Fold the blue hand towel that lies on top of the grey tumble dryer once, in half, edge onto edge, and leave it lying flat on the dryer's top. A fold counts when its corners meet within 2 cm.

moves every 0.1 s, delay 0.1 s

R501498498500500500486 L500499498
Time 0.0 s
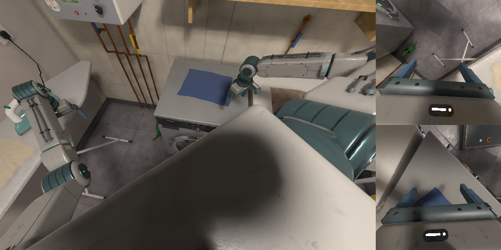C561 R564659375500600500418500443110e631565327 L355657336500600500418500443110e405623263

R500502500
R495509503500501500500
R490515505501502500500
R486519506 L500498499
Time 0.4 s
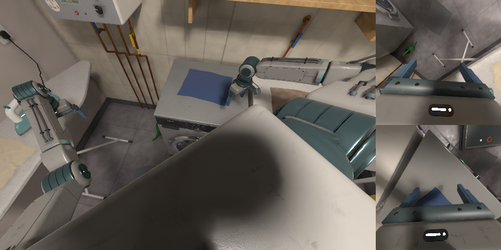C561 R564661376500600499418500443096e632572324 L355657336500600500418500443110e405623263

R478521510501503500490
R464521516500503500500
R450519522500503500491
R440515526500503500500
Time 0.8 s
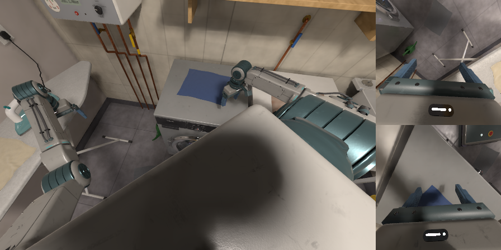C561 R556668380499600500416499446078e623603316 L355657336500600500418500443110e405623263

R435511528500503499493
R433508528
R433505528501502499493
R433504528501502500500
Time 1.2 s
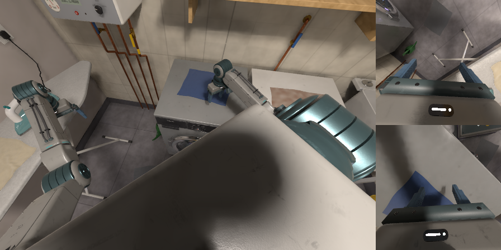C561 R537672389500600499414499448063e595630317 L355657336500600500418500443110e405623263

R434502528501503500492
R434502528
R434501528501502500493
R434501528501502500500
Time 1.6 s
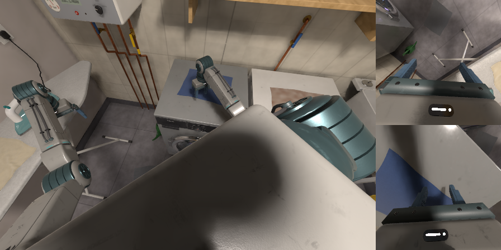C561 R516674398500600499413499451048e566639322 L355657336500600500418500443110e405623263

R434502528501503500490
R435502527501503500500
R438504526501503500490
R444506524501503500500
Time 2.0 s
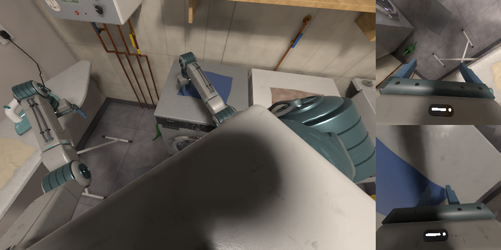C561 R495675407500600499411500453029e542637328 L356657336500600500418500443110e406623263

R456506519501503500500
R473504511
hold
hold
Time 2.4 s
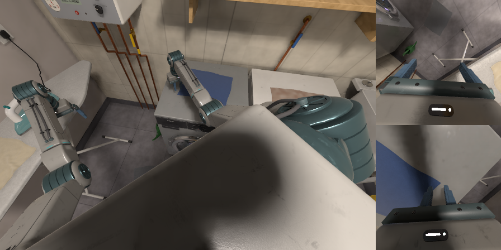C561 R482677413500600500410500456028e527630333 L356657336500600500418500443110e406623263

hold
hold
hold
hold
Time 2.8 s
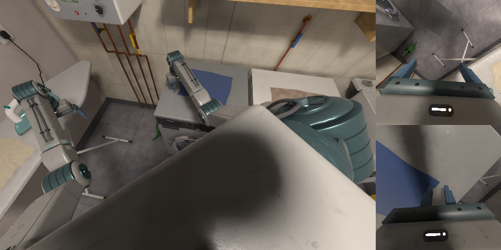C561 R481677413500600500410500456028e525630334 L356657336500600500418500443110e406623263

hold
R501497499
hold
hold
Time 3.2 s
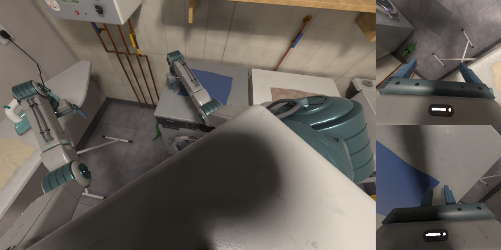C561 R481677413500600500410500456028e525630333 L356657336500600500418500443110e406623263

hold
hold
R500512499
R500524498500500499500
R500530498
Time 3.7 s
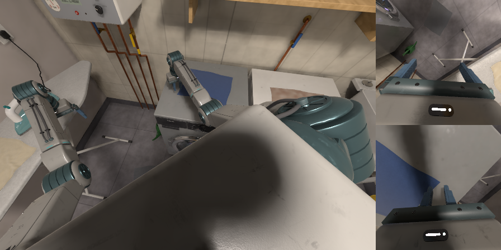C561 R481678413500600500410500456028e525630334 L356657336500600500418500443110e406623263

R500526499
R500516499
hold
hold
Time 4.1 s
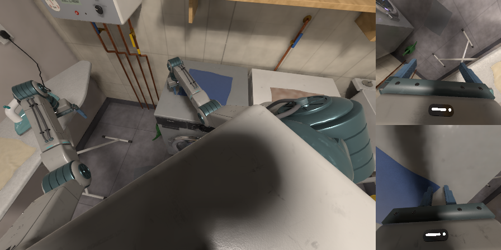C561 R481687413501600500410501456028e524630333 L356657336500600500418500443110e406623263

hold
R501499499
hold
R501500499
R500502499
R500503499
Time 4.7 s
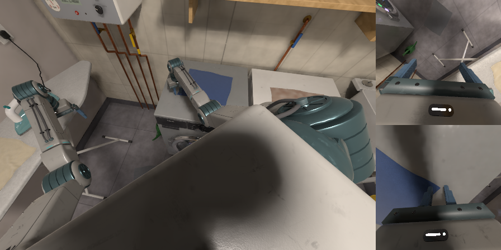C561 R481687413501600500410501456028e524631333 L356657336500600500418500443110e406623263

hold
hold
hold
R500501499
R500503499
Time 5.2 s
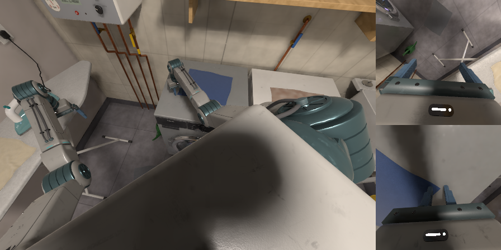C561 R481688413501600500410501456028e524630333 L356657336500600500418500443110e406623263

hold
hold
hold
hold
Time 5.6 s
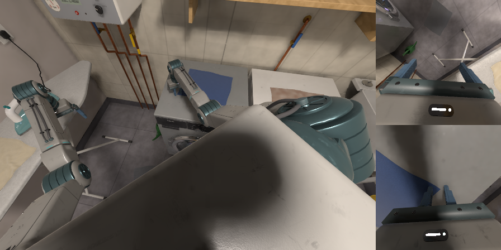C561 R481690413501600500410501456028e524630333 L356657336500600500418500443110e406623263

hold
hold
R501498498
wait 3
R501501499
R501503499
hold
R500501499
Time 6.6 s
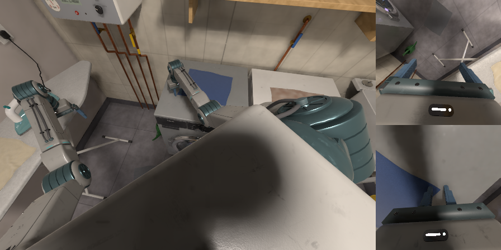C561 R481690413501600500410501456028e524631333 L356657336500600500418500443110e406623263

hold
hold
R500502499
R500504499
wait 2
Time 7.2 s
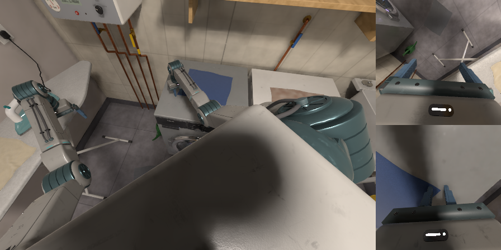C561 R481691413501600500410501456028e524630333 L356657336500600500418500443110e406623263

hold
hold
R502503499499500501494
R503501500499500501487
R504501501
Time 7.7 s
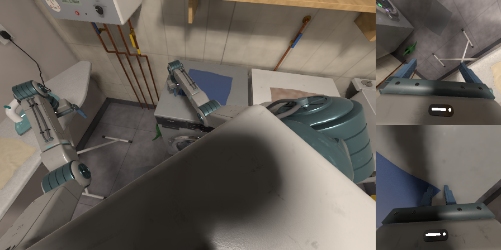C561 R481691413501600500410501456028e524630334 L355657336500600500418500443110e406623264

R506501501500500500481
R506501502
R505501500500500500495
R506501501
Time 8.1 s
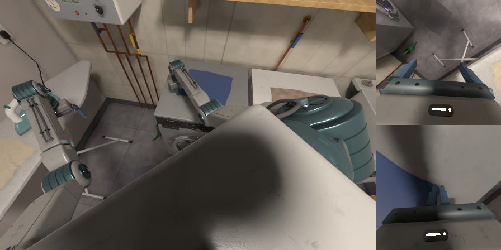C561 R482691414501600500410501456002e525630333 L355657336500600500418500443110e406623263

R505501501
hold
hold
hold
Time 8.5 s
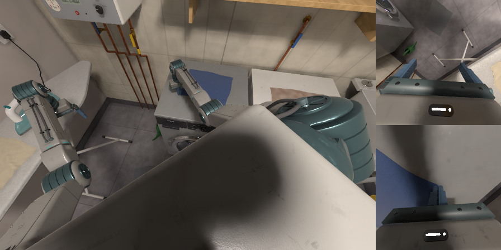C561 R484691414501600500410501456002e526630334 L356657336500600500418500443110e406623263

R502501499
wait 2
R510488496500507500500
R519474494500514500500
R528461491500520500500
R535454488500523500500
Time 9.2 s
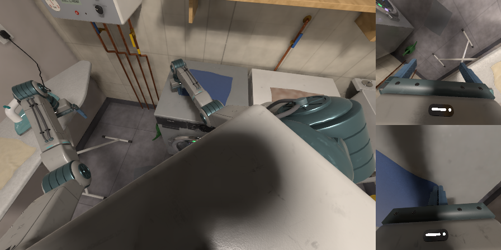C561 R485689414501600500409501459002e528631333 L356657336500600500418500443110e406623263

R541454486500524500500 L501498498
R546457485500525500500
R550463483500525500500
R554468483499526500500
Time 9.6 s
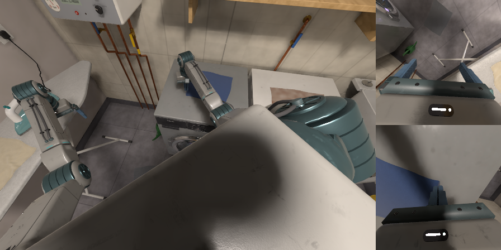C561 R496676411500600500401500483001e540635331 L356657336500600500418500443110e406623263

R557475482499526500500
R559481481499526500500
R559490480500525500500
R559497480500525500500
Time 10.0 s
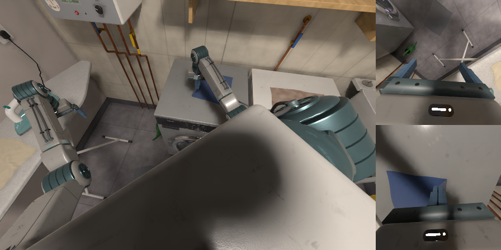C561 R515666405500600500401500515001e559635330 L356657336500600500418500443110e406623263

R558506481500525500500
R556513482500526500500
R553521482499526500500
R550526483499526500500
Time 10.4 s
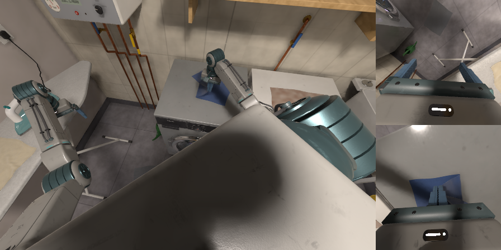C561 R533667400500600500409500541001e582632325 L355657336500600500418500443110e405623263

R546532484500525500500
R541535486500524500500
R534536488500522500500
R527533490500520500500
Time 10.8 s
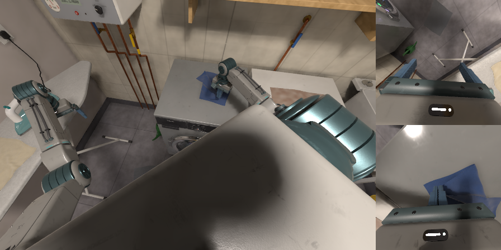C561 R547675396500600500422500563001e597627319 L355657336500600500418500443110e405623263

R518523494500514500500
hold
hold
hold
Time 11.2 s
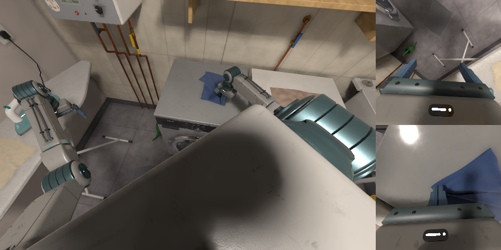C561 R556686393500600499437501577001e602626316 L355657336500600500418500443110e405623263

R500499498
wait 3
R499498498
hold
hold
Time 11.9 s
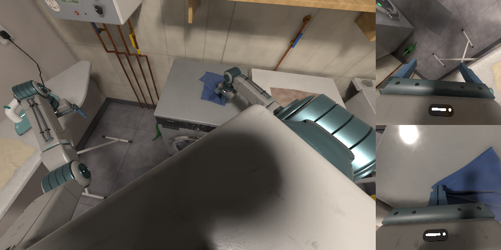C561 R556686393500600499437501578001e602626315 L355657336500600500418500443110e405623263

hold
R503502495
R506505491
R508508487501501500500
R509508487501501500527
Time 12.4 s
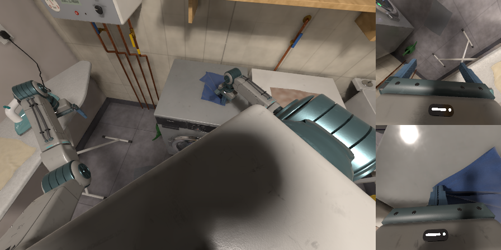C561 R557687392500600499437501578001e603626315 L355657336500600500418500443110e405623263

R506506490
hold
hold
hold
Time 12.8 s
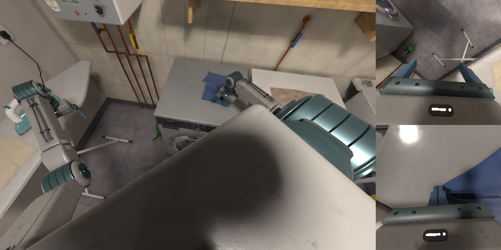C561 R558690390500600500438500578001e606625312 L355657336500600500418500443110e405623263

hold
R501498497
R504498493
R507498489
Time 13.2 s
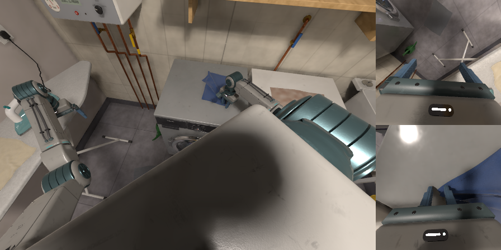C561 R559690389500600500438500578028e606625312 L355657336500600500418500443110e405623263

R511498485
R512498484
R511498484
R510496486500499500500
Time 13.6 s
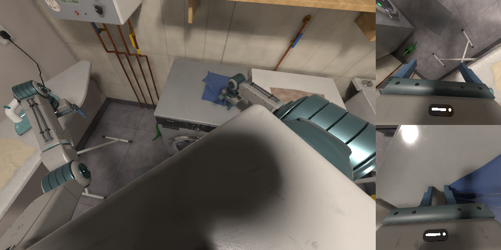C561 R562690385500600500438500578028e611622310 L355657336500600500418500443110e405623263

R504485495501496500500
R496473506501492500500
R486467522502486499500
R477468534502481499500
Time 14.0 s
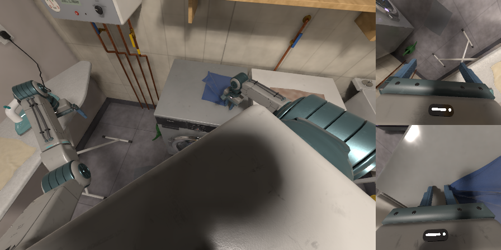C561 R563685385500600501434499575028e615618310 L355657336500600500418500443110e405623263

R470474546502477499500
R464479553503476499500
R461484558503477499500
R459488560503478498500
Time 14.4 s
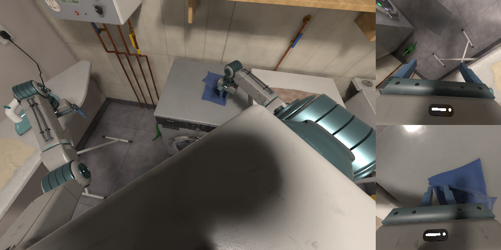C561 R554678399500600504418498557028e604623318 L355657336500600500418500443110e405623263

R458492561503479498500
R458494561503479499500
R458497561503479499500
R458499561504478499500
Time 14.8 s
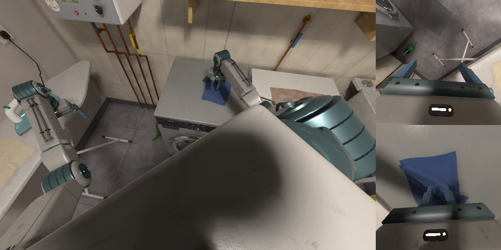C561 R541675419500600506407498537028e580629330 L355657336500600500418500443110e405623263

R459502560504477498500
R460504558504476498500
R465507552504476498500
R470508543504476499500
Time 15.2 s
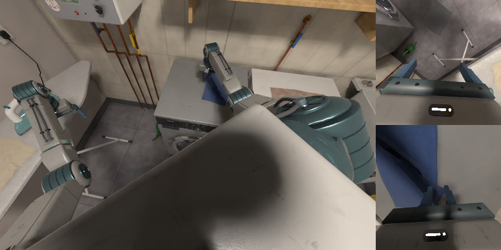C561 R528677438499600509401498512028e557623344 L355657336500600500418500443110e405623263

R480506528504483499500
R490503513503490499500
hold
hold
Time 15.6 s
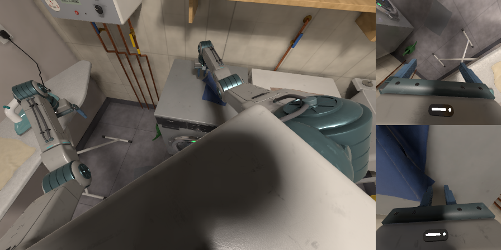C561 R522679447498599512400499494028e544613352 L356657336500600500418500443110e406623262

hold
hold
R503507501501501500500
R506515503502502500500
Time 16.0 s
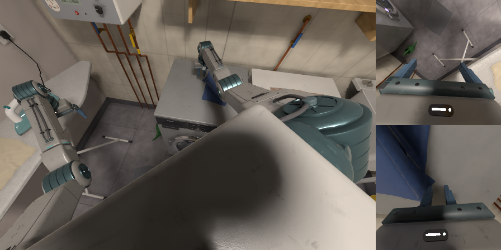C561 R521679448499599513400499493028e543613353 L356657336500600500418500443110e406623263

R510521505502503500500
R511523505503503500500
R508522503
R505519501502502499494 L500499498
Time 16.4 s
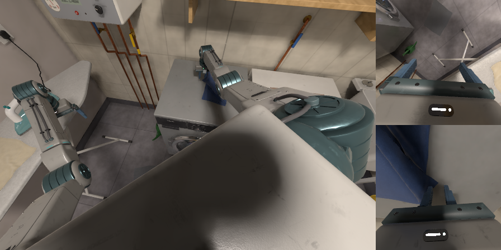C561 R524686450499599515400499496028e542610354 L356657336500600500418500443110e406623263

R503512499
R503505498500500499487
R504501496500500500500
R504501496500500500492
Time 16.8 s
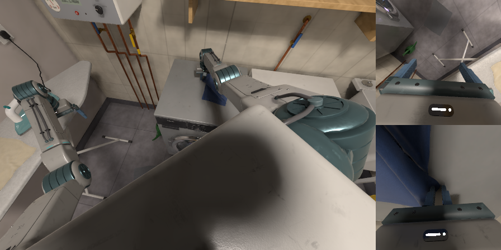C561 R526690451500599516400500497016e539606357 L356657336500600500418500443110e406623263

R506501496
R506501497500500500495
R507501497
R506501496
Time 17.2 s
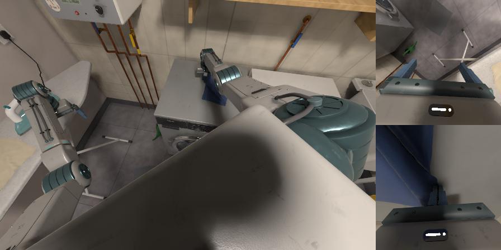C561 R527690451500599516400500497002e540606357 L356657336500600500418500443110e406623263

R505501496
hold
hold
hold
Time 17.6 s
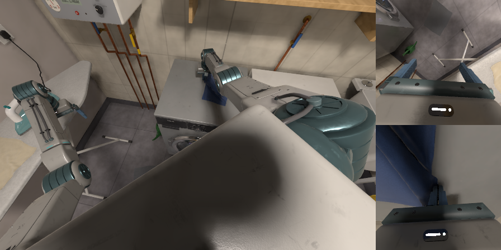C561 R528690451499599516400500497002e541607357 L356657336500600500418500443110e406623263

hold
hold
R511488498502497499500
R519475498504495497500
R531460499506491495500
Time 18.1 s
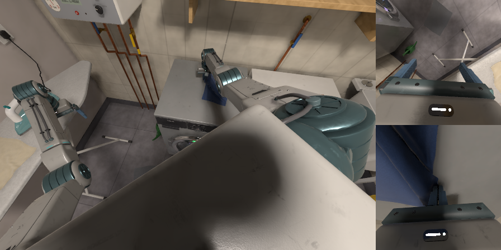C561 R528690451500599516400500497002e542608356 L356657336500600500418500443110e406623263

R540451499507489494500
R551451499508488493500
R559458500509487493500
R564474501510486492500
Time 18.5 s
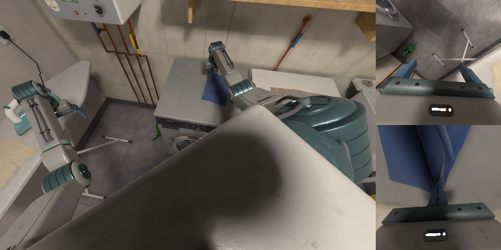C561 R540677451503597524401507487002e556617349 L355657336500600500418500443110e405623262

R568490502510485492500
R566508502510485492500
R561522502510486492500
R550531501509487493500
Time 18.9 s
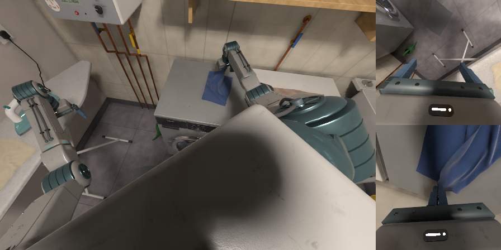C561 R560673452507594535405517473002e574618344 L355657336500600500418500443110e405623263

R538533500508489494500
R524525500505492495500
R512514499503496497500
hold
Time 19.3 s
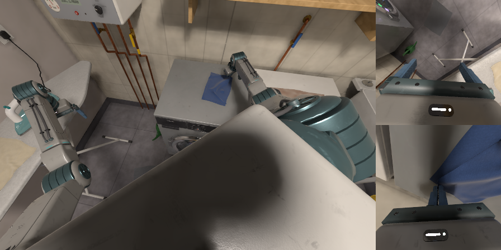C561 R575684453508590544411526462002e580619340 L355657336500600500418500443110e405623263

hold
hold
hold
R506501499
R511504500
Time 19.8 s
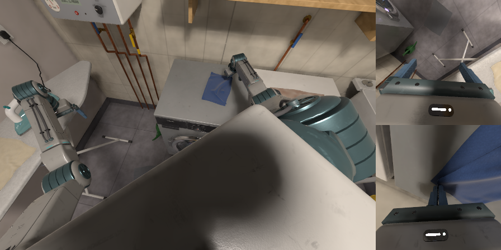C561 R575685453508589544412527462002e581620340 L355657336500600500418500443110e405623263

R516506501
R517506501501500500526
R514504500
R508501499
